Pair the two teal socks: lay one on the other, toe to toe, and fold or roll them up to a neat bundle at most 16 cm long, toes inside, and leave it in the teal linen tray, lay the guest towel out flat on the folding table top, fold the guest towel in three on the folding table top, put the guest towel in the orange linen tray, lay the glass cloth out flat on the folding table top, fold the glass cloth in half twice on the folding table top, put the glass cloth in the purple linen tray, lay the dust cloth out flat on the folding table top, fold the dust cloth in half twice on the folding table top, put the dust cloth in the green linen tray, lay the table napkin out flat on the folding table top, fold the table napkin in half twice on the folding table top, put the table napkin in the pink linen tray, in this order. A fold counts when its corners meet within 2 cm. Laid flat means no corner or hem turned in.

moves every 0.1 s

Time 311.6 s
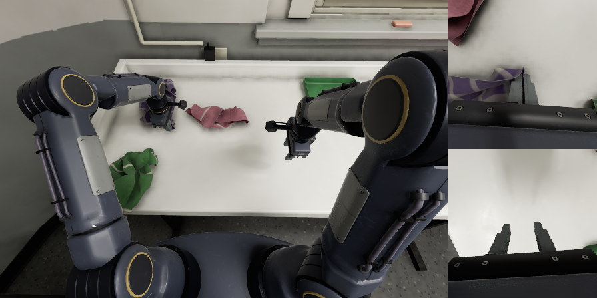C556 R552650348500598518501482598040e545535284 L442672390501600509487509401002e426569323 E500556

L499491500500500499500
L498480500499500497500
L495466501499500495500
L495458500500500493500
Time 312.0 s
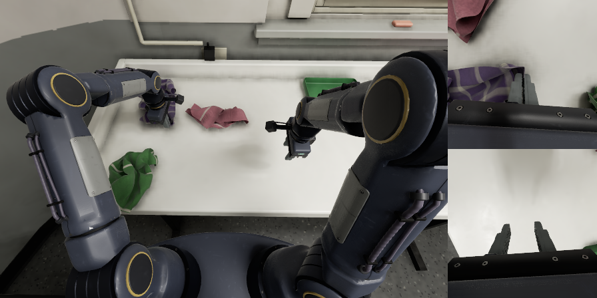C556 R552650348500598518501482598040e545535284 L441665390505600508487508401002e423566320 E500556

L494453501501500491500
L494454501501499490500
L495455501501499490500
L496455501501499490500
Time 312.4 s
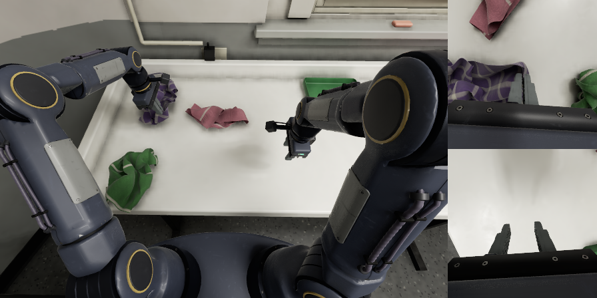C556 R552650348500598518501482598040e546535284 L439646391518598509489512401002e417561312 E500556

L497454500501499489500
L498456499501499489500
L499455498501499490500
L500454497500499490500
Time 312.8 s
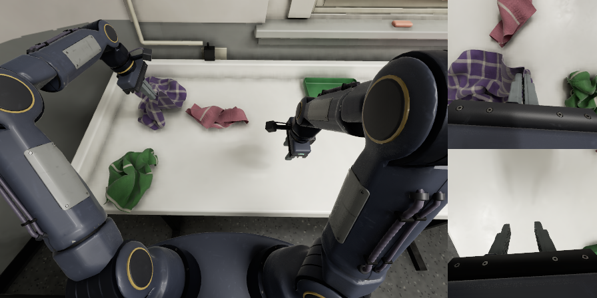C556 R552650348500598518501482598040e546535284 L438627391532594511493514401002e414558307 E500556

L501453496499499491500
L501454494499499491500
L502453492499499491500
L502453490499499491500
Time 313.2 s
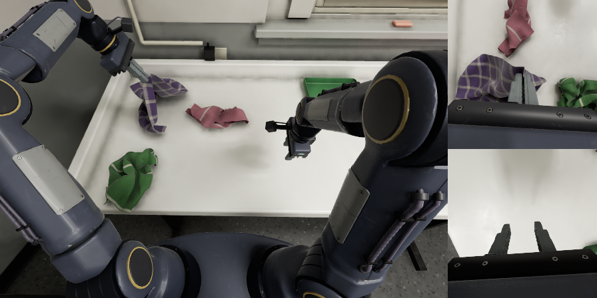C556 R552650348500598518501482598040e546535284 L438608389544589511496514401002e413556304 E500556

L501454489499499491500
L501454488499500490500
L501456488499500491500
L503458488499499491500
